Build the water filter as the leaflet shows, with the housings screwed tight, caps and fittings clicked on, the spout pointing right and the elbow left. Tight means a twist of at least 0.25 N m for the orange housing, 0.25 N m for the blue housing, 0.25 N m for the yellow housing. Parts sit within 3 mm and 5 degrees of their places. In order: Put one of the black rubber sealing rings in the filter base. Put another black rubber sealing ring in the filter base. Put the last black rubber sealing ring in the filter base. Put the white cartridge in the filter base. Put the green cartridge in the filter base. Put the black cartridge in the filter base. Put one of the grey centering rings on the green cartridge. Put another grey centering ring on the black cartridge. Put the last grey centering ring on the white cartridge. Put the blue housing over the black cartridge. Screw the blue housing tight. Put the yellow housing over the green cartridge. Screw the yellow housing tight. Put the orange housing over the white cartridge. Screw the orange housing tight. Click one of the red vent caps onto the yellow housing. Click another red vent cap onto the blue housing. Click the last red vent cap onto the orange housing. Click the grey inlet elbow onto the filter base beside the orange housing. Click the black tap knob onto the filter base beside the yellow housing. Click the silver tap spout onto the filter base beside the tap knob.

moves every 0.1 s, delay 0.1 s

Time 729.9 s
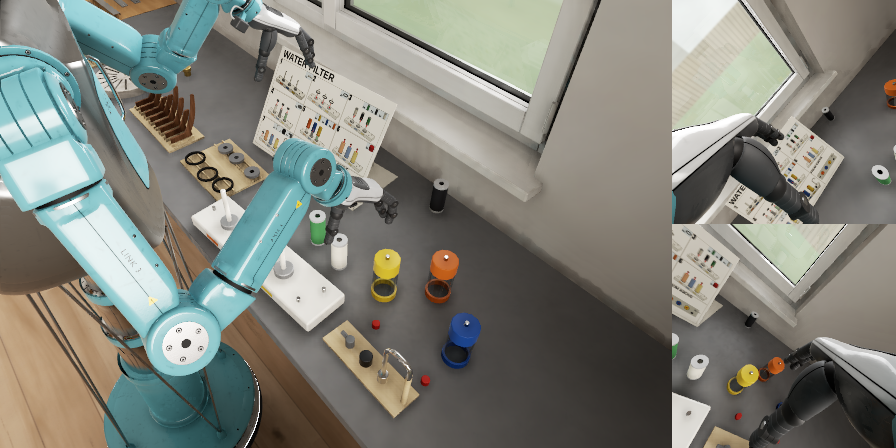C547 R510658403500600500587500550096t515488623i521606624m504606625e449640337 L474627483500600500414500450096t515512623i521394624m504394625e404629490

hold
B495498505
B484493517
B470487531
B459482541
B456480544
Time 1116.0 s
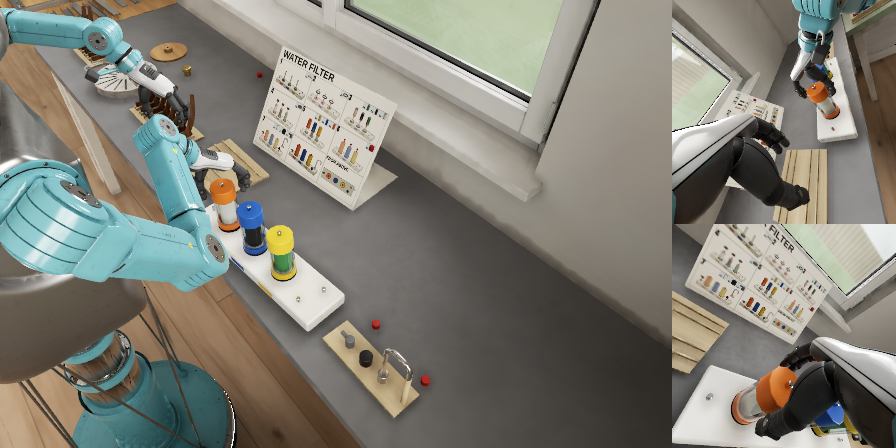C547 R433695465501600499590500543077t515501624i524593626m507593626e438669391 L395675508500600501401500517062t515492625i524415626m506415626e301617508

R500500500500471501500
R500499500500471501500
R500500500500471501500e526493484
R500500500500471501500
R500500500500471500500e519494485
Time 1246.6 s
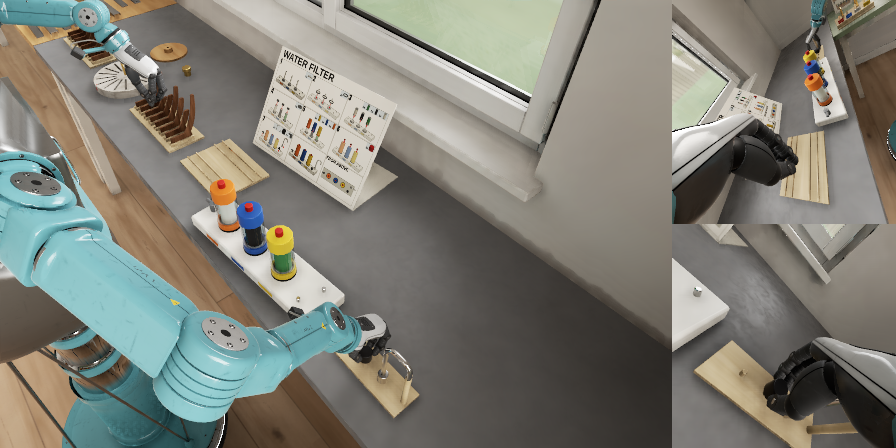C547 R515719375504600494580500560020t515529624i524565625m506564625e465623317 L383671523499600500403499525000t515457623i524450625m506449624e291612518

R484478515
R479487520
R476493522
R474498523
R474500523
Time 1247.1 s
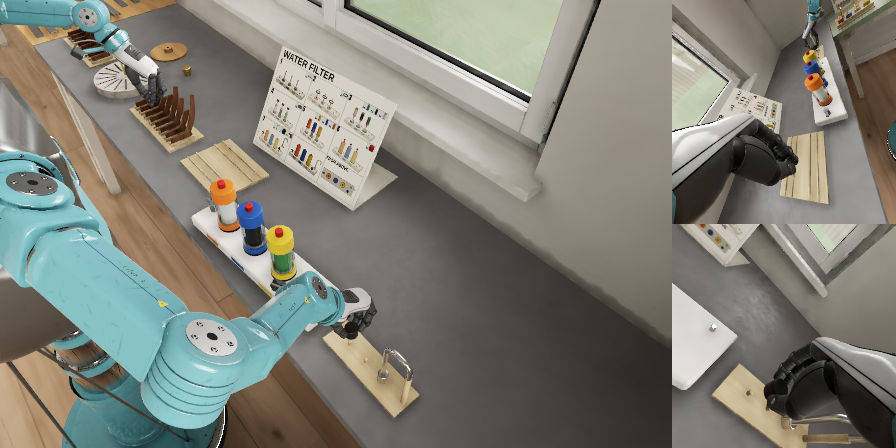C547 R507709383504600494580500560020t515529624i524564625m506564625e464620314 L382671523499600500403499525000t515457623i524450625m506449624e291612518

R475500524
R475499524e507506513
R474499524
R475499523
R475502522
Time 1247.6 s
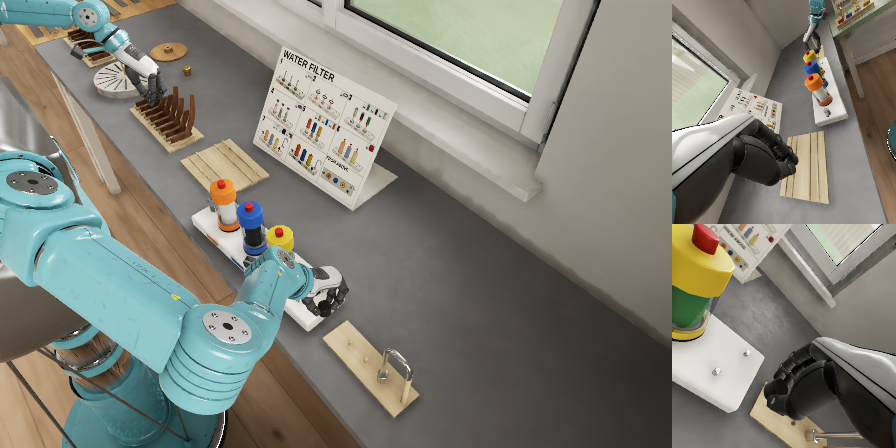C547 R494709394504600494580500560020t515529624i524564625m506564625e467623320 L383671523499600500403499525000t515457623i524450625m506449624e291612518

R475504522
R479508520
R484513516
R489513511
R493511506e503507511
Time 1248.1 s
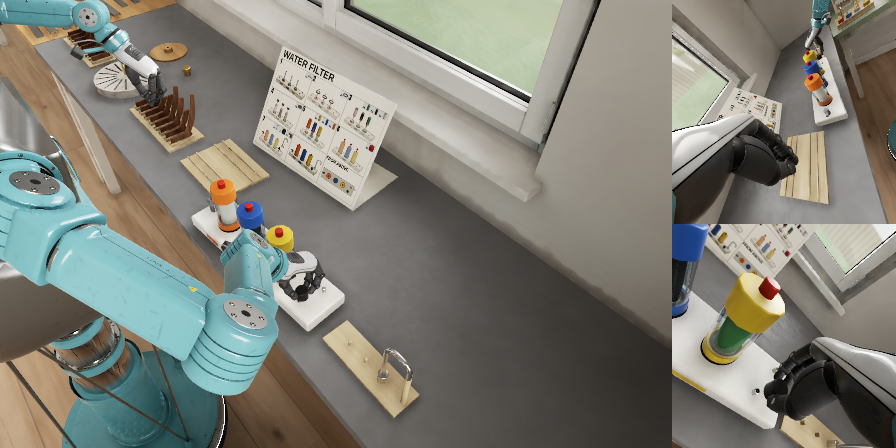C547 R482711405504600494580500560020t515529624i524564625m506564625e469630328 L382671523499600500403499525000t515457623i524450625m506449624e291612518

R497506503
hold
hold
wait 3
R499501499
R499502499
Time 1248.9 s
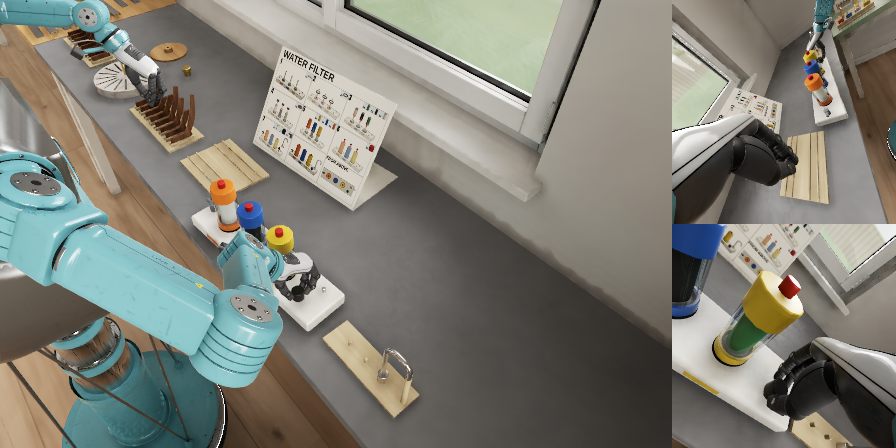C547 R480715407504600494580500560020t515529624i524564625m506564625e470632331 L382671523499600500403499525000t515457623i524450625m506449624e291613518

R499503499
hold
R500502500
R500503500
R500503500
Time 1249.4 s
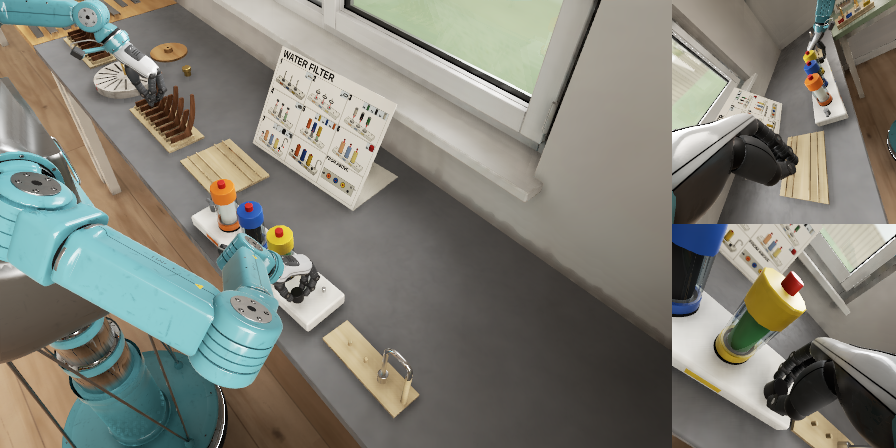C547 R479716407504600494580500560020t515529624i524564625m506564625e470633331 L382671523499600500403499525000t515457623i524450625m506449624e291613518

R500503499
R500503499
R499503499
R499503499
hold
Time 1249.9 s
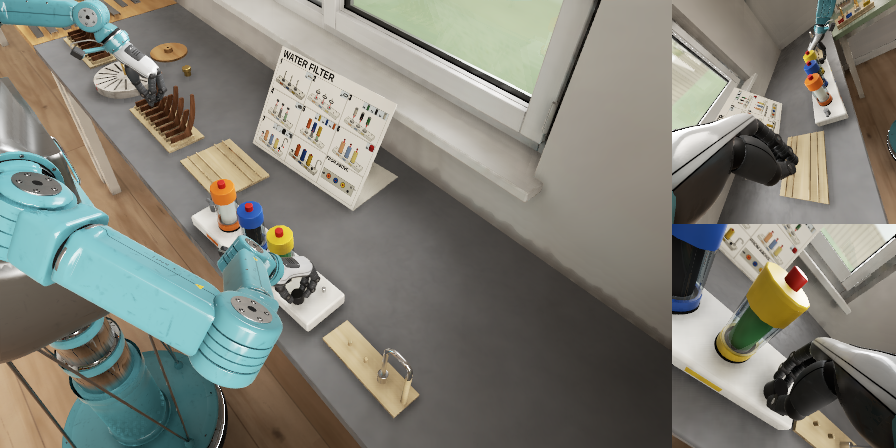C547 R479717407504600494580500560020t515529624i524564625m506564625e470633331 L382671523499600499403499525000t515457623i524450625m506449624e291613518

R500503499
R500503499
R499503499
R499502499
hold
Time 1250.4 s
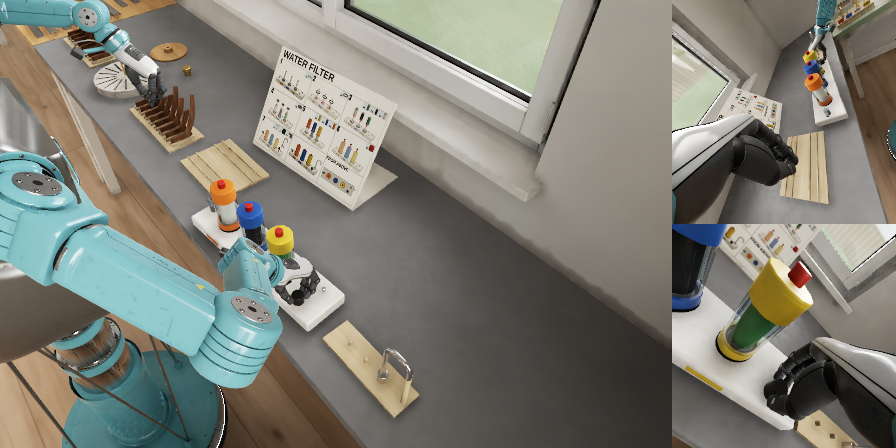C547 R479718407504600495580500560020t515529624i524564625m506564625e470634331 L383671523499600499403499525000t515457623i524450625m506449624e291613518

R500500500
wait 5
R500501499t502520493i498489497m500491496
R500503499t502521493m500490496
R500504499
R500505499i498488496
hold
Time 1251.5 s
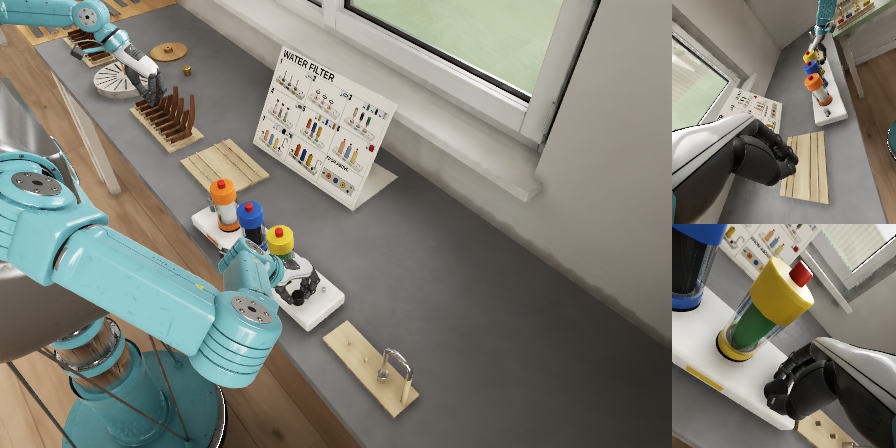C547 R479719407504600495580500560019t515530624i524565626m506564625e470634331 L382671523499600500403499525000t515457623i524450625m506449624e291612518

hold
R499505499499500500500
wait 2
R500506498
hold
R499505498
hold
